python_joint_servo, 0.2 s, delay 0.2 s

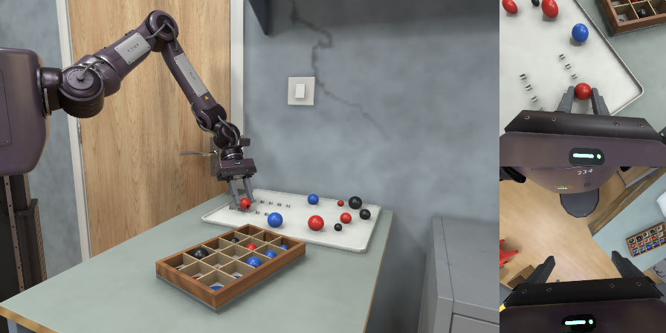R joints 158 11 -119 83 80 115 -43, 307 16 470, 0 0 -100, 0 100 0, 110. L joints 33 138 -109 110 17 28 -95, 155 622 36, 57 2 -82, 4 -100 0, 32. Torso joints 736. Base. Camera 1013 221 336, -88 43 -21, 44 90 1
right.servo_j([2.751, 0.189, -2.077, 1.454, 1.397, 2.006, -0.743])
right.gripper.move(0.110)
left.servo_j([0.581, 2.410, -1.908, 1.923, 0.290, 0.481, -1.658])
left.gripper.move(0.032)
torso.move(0.736)
base.move(0.000, 0.000, 0.000)

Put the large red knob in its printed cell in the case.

left.servo_j([0.537, 2.508, -1.847, 1.966, 0.277, 0.536, -1.622])
left.gripper.move(0.000)
